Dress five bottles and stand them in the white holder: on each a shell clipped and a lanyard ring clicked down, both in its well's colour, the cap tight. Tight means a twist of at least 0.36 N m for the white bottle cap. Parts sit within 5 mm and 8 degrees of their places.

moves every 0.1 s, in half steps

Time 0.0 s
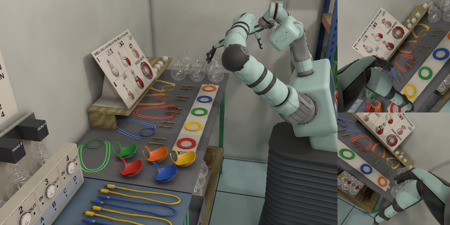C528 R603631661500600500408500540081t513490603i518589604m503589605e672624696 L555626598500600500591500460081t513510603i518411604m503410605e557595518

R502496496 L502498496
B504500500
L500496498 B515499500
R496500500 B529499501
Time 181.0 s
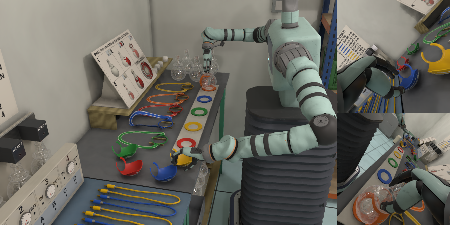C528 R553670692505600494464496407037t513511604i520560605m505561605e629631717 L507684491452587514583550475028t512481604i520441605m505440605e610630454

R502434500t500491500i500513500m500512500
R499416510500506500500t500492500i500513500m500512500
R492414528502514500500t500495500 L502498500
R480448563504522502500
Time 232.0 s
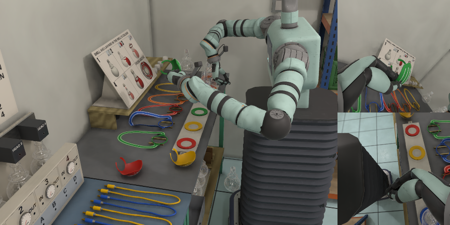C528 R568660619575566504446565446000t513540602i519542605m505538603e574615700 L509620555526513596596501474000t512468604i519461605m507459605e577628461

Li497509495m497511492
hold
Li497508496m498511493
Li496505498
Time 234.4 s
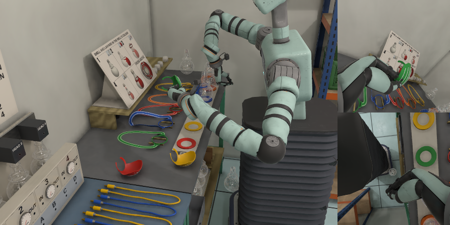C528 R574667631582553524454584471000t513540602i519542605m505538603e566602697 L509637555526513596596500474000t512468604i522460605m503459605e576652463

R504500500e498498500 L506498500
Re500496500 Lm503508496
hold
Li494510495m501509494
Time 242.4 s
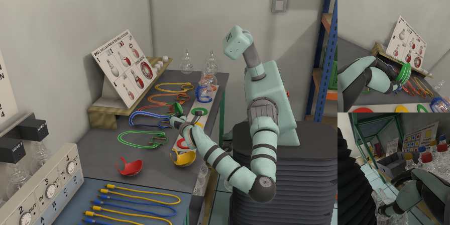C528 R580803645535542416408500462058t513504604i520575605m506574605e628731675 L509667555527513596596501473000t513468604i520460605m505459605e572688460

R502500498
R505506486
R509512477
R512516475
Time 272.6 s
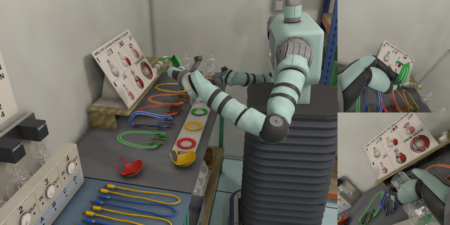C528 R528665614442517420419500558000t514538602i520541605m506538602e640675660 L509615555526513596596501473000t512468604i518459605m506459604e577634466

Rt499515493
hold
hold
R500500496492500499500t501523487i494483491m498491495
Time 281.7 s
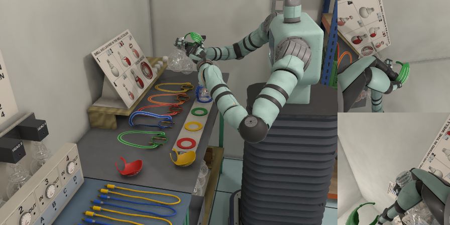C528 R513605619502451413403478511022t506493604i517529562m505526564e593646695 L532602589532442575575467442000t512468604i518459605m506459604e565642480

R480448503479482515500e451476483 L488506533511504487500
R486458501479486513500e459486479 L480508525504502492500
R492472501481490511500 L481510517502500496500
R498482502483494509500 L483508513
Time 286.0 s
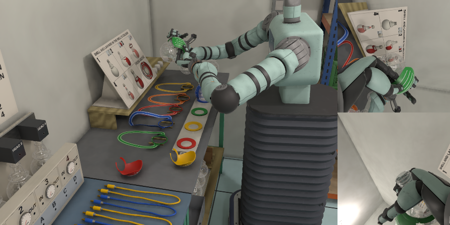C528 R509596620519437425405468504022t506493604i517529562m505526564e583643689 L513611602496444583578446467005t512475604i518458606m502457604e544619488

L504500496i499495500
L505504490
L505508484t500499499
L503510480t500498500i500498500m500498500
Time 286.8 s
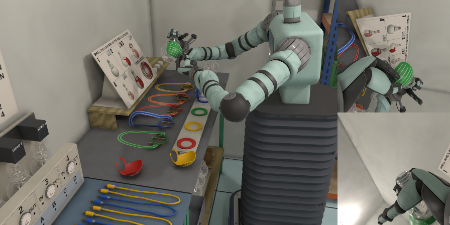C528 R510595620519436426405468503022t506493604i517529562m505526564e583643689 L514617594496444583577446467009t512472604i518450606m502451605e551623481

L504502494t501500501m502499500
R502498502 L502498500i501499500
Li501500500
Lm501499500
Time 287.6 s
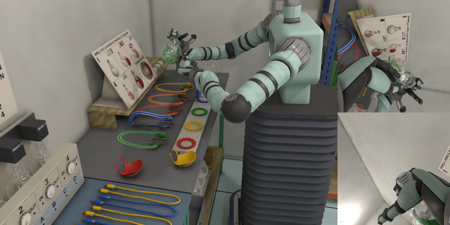C528 R509596620519436426405468503022t506493604i517529562m505526564e583643689 L514617594497444583577446467010t512473605i520450606m505450605e552624481

hold
hold
hold
R504500500507502490500 L502500496488500505500
R506506500515504479500 L502502492473502510500
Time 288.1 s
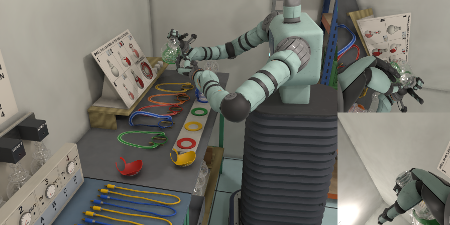C528 R509596620517437424404471504022t506493604i517529562m505526564e584643690 L514617594497447585578446469010t512473605i520450606m505450605e551621480

R510518499520504471500 L507508486467504516500
R510532497522506467500 L507516478465504520500
R510544495522506465500 L510526467461504522500
R508556495524506465500 L513534455456502523500
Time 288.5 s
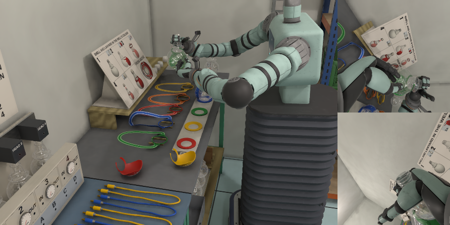C528 R510604619499448415400494505022t506493603i517529562m505526564e591642697 L515622589505472596585451481010t513473605i520450606m505450605e552606475

R508564493524506465500 L513540447454502525500
R511568491524506465500 L516544441454504527500
R511572491524506465500 L518544435456504529500
R511574491524506463500 L520544431456504529500
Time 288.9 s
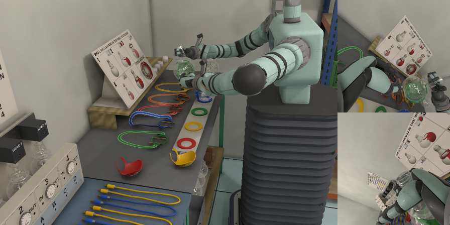C528 R511620617483467407403520511022t506493603i517529562m505526564e598645699 L518634576509508599594466494010t513472605i520450606m505450605e559594469

R511574491524506463500 L521544427456502529500
R509572491524506463500e504502500 L521542425456502529500
R507566490526506466500e494494502 L521542421458502529500
R506558492526506466500 L521542419458502529500
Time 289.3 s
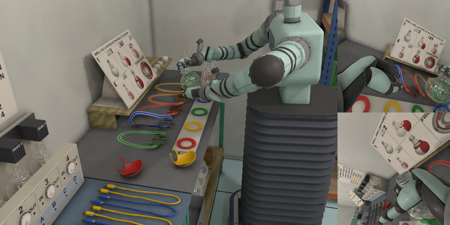C528 R512636615473487404411540520022t506493603i517529561m505526563e600647698 L522643561505537593599484501010t513472605i520450606m505450605e569586463

R506548492524506463500 L523540419456502529500
R506538494524506465500 L521538417456500531500
R504524496522506471500 L519538417458500531500
R504510498515506483500 L521542419458502529500
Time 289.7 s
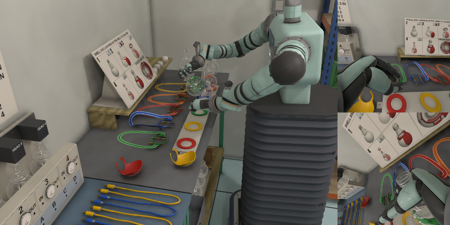C528 R513647614469512406425557532022t506493603i517529561m505526563e595644698 L526654542493565575600509502010t513472605i520450606m505450605e581583458

R506506502505506508500 L519544423458502529500
R512508507500504532500 L517544427458500529500
R528516506501506540500 L514542435458500527500
R542522501505510542500 L511542445460502526500
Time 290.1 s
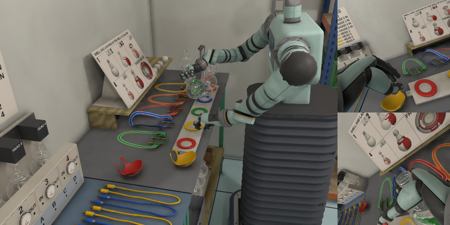C528 R516651614462511408419544539022t506493603i517529561m505526563e604652695 L529666522474584548594533493010t513472605i520450606m505450605e586583456

R549522489514514539500 L509542454464502524500
R549518481520518531500 L504540464469502522500
R537514482520522525500 L500536476471502518500
R521514487519526521500 L497532486473504516500
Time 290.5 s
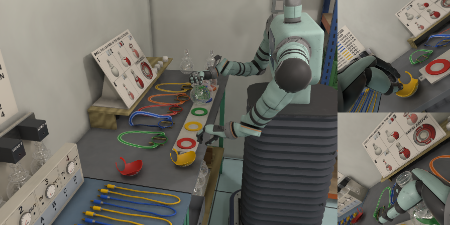C528 R525655612448513416417517554022t506493603i517529561m505526563e621668680 L530676513460588527587545481010t513472605i520450606m505450605e582588457

R510518493515524515500e542534433 L494526494477504515500
R506522496511518509500e531520452 L492522499481502513500
R504524500e524512467 L492522503490500507500
R504526502e517506485 L490520505
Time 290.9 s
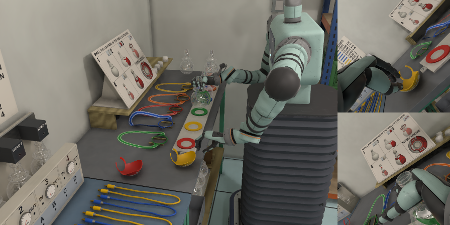C528 R526661610436515425424506565022t506493603i517529561m505526563e629673669 L527682512453587516582550473010t513472605i520450606m505450605e576595458

R502516502e508502495 L494510506
R502502502e502500498
hold
hold
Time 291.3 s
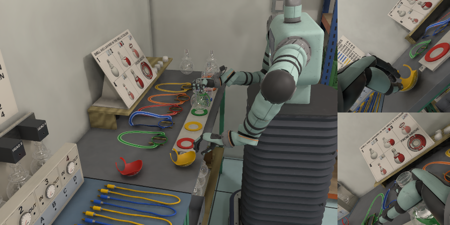C528 R526663611436515425424506565022t506493603i517529561m505526563e630673668 L526684512453587516582550473010t513472605i520450606m505450605e575596459

hold
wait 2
R502496504
hold
hold
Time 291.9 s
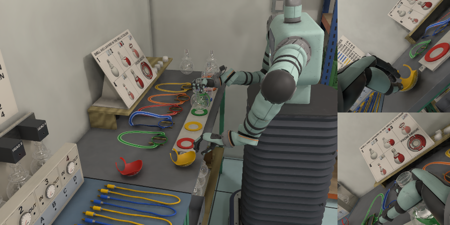C528 R525663611436515424424506565022t506493603i517529561m505526563e630673668 L526684512453587516582550473010t513472605i520450606m505450605e575596459

hold
R502506502
R502514502500500502500
R502514502
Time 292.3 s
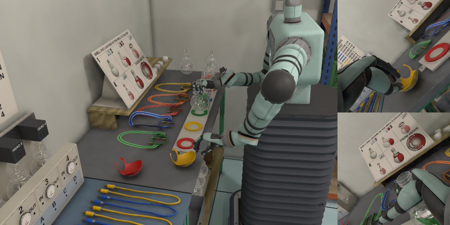C528 R525665611436515424424506565022t506493603i517529561m505526563e631674668 L526684512453587516582550473010t513472605i520450606m505450605e575596459

R500512504500502502500
R500510504
R502508502
R502506502
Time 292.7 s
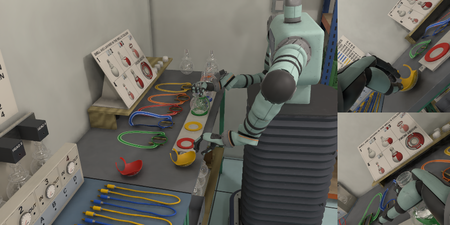C528 R525668611435514425425505566022t506493603i517529561m505526563e633674666 L526684512453587516582550473010t513472605i520450606m505450605e575596459

R502502502
hold
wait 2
Rt499500500i500501499m500501498
R502498502t500499500i500500501m499500500
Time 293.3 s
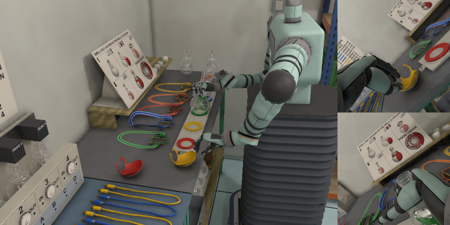C528 R525668611435515425425505566022t506493603i517529561m505526563e633674666 L526684512453587516582550473010t513472605i520450606m505450605e575596459

Rm500501501
Rt501498499i500501500
Rt500498499i500502500m500502500
Rt500497499i500502503m500503503
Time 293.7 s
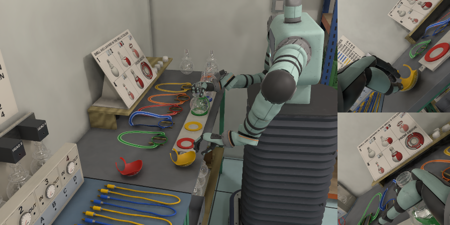C528 R525668611435515425425505566024t506491603i517530563m505526566e633674666 L526684512453587516582550473010t513472605i520450606m505450605e575596459

Rt503498500i501520533m499518526
Rt505499500i502543543m500546536
Rt505500501i502558533m501571529
Rt504500500i502542511m501546515
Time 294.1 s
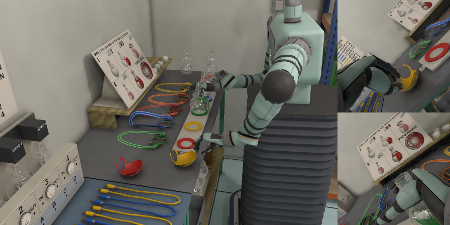C528 R525668612435514425425505566064t510489603i519566607m504565603e633674666 L526684512453587516582550473010t513472605i520450606m505450605e575596459

Ri501518499m501521502
Ri501504499m500500501
R502496500t501500500i501502500
Ri500502500m500500501
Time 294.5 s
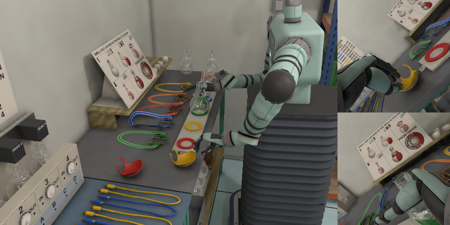C528 R525668611435514425425505566081t512489603i520586605m505587605e633674666 L526684512453587516582550473010t513472605i520450606m505450605e575596459

hold
Ri500501500
hold
hold
R506496504
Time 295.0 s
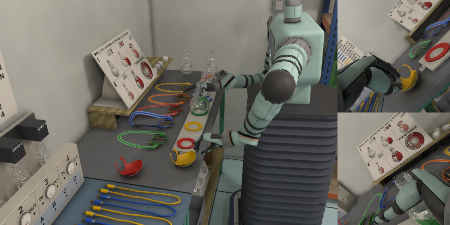C528 R525668611435514425425505566081t513490603i520587605m505587606e633674666 L526684512453587516582550473010t513472605i520450606m505450605e575596459

R509494509t500501501
R511490511e505494518
R511484513e503494520
R511474513e501494518
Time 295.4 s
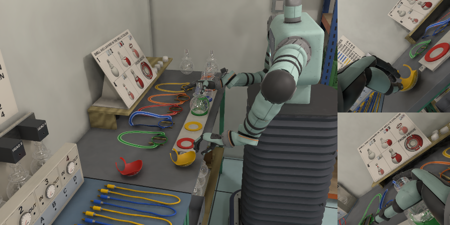C528 R527666614435514425425505566081t513491604i520587605m505587606e634673669 L526684512453587516582550473010t513472605i520450606m505450605e575596459

R509464511e495494520
R508452506
R508444506
R508442506
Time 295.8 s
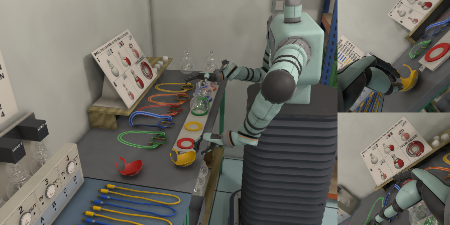C528 R528655615435514425425505566081t513491604i520587605m505587606e632672672 L526684512453587516582550473010t513472605i520450606m505450605e575596459

R507444510502500502500e481494517
R516460531505504510500e511490523
R526476558509510519500e547488523
R535484582509514517500e570480528
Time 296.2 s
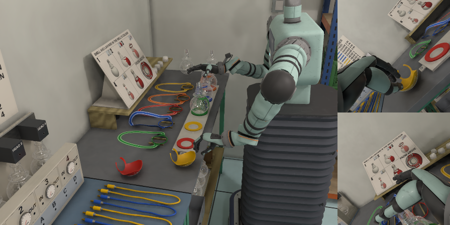C528 R531648622432513428427497569081t513491604i520587605m505587606e635670677 L526684512453587516582550473010t513472605i520450606m505450605e575596459

R542486599507516512500e580472533
R545486611505518508500m500501500e588464532
R547490619504520506500e593460524
R547494621504522504500e594456510
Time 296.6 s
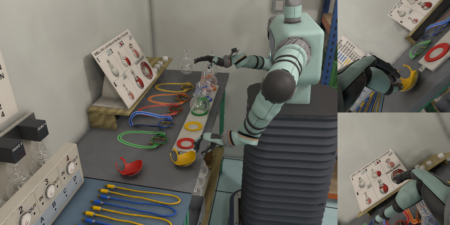C528 R542646650421512440438489578081t513491604i520588605m505588606e654661685 L526684512453587516582550473010t513472605i520450606m505450605e575596459

R547500619502522504500e588458498
R547504619502522502500e581464485
R549508619502524500500e572478466
R549510619500526500500
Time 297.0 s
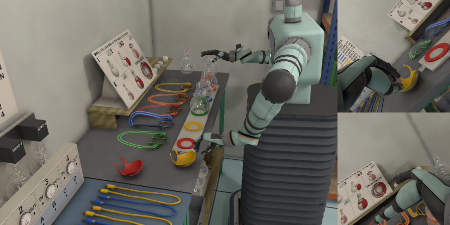C528 R550647673414512451450487586081t513491604i520588605m505588606e672652684 L526684512453587516582550473010t513472605i520450606m505450605e575596459

R549516619500526500500
R551520619500526500500
R551524617498526500500
R551530615498528498500
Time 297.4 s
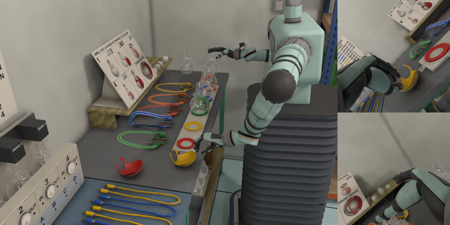C528 R562652703406513470468488594081t513491604i520588605m505588606e681650677 L526684512453587516582550473010t513472605i520450606m505450605e575596459

R553534614498528496500
R555536614496528498500
R553538610496528498500
R552540603494528496500
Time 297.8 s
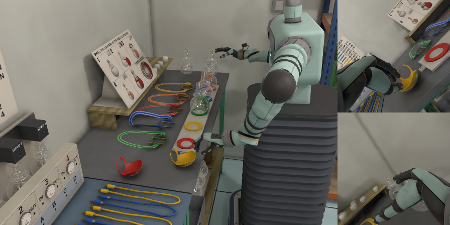C528 R574660728402515488487490599081t513491604i520588605m505588606e682651673 L526684512453587516582550473010t513472605i520450606m505450605e575596459

R548540595494528498500
R543540585492526498500
R533538574490524499500
R516532563488520501500
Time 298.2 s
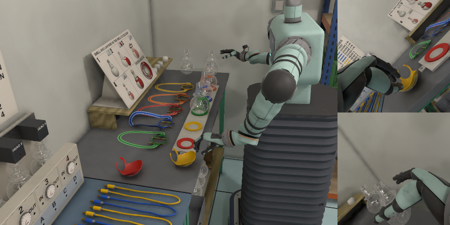C528 R581668746401515504504497600081t513491604i520588605m505588606e678654673 L526684512453587516582550473010t513472605i520450606m505450605e575596459

R499526554486518503500
R480514533488512501500
R469504514
R478500505498502500500
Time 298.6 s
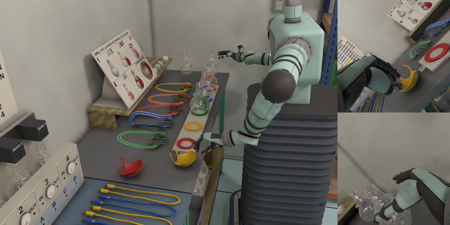C528 R577671753402515510510503599081t513491604i520588605m505588606e672657677 L526684512453587516582550473010t513472605i520450606m505450605e575596459

hold
hold
hold
hold
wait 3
